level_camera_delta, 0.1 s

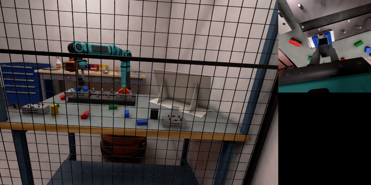R -424 181 999, 16 98 -10, 99 -17 0, 28. Base. Camera 346, 1 25 97, 100 -6 0

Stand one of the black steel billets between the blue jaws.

R499500499500500500472 B500500500
